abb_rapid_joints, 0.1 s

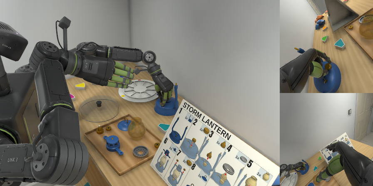R joints 118 34 -61 126 -104 93 -43, 378 -6 452, 34 73 -60, 91 -41 2, 96, tips 15 -12 123, 21 106 124, 4 106 125, -13 107 122, -28 104 102. L joints 88 55 -97 58 124 -58 -57, 587 384 68, 0 0 -100, -66 75 0, 3, tips 1 -34 124, 29 -60 126, 7 -44 73, -9 -40 65, -21 -40 59. Torso joints 357. Base. Camera 414 -817 870, 5 85 -53, 100 -7 -2
T_ROB_R: MoveAbsJ [118.3,34.0,-60.9,126.0,-104.1,93.1,-43.2], vmax, fine, tool0;
T_ROB_R: g_MoveTo 96.0;
T_ROB_R: Set_thumb [14.9,-12.0,123.1];
T_ROB_R: Set_index [21.1,105.6,124.2];
T_ROB_R: Set_middle [3.9,106.2,125.3];
T_ROB_R: Set_ring [-12.6,106.7,121.6];
T_ROB_R: Set_little [-28.2,104.4,102.2];
T_ROB_L: MoveAbsJ [87.8,55.0,-97.1,58.2,124.3,-58.1,-56.7], vmax, fine, tool0;
T_ROB_L: g_MoveTo 2.9;
T_ROB_L: Set_thumb [1.4,-34.0,124.1];
T_ROB_L: Set_index [29.0,-59.6,125.7];
T_ROB_L: Set_middle [6.7,-44.3,72.7];
T_ROB_L: Set_ring [-9.5,-39.9,65.3];
T_ROB_L: Set_little [-21.1,-39.7,59.0];
Set_torso [357.2];
Set_base [0.0,0.0,0.0];

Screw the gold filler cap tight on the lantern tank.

T_ROB_L: g_MoveTo 6.8;
T_ROB_L: Set_thumb [-0.6,-31.0,124.2];
T_ROB_L: Set_index [30.0,-63.6,125.7];
T_ROB_L: Set_ring [-9.5,-39.9,65.5];
T_ROB_L: Set_little [-20.5,-39.8,58.3];
Set_base [0.1,0.0,0.0];
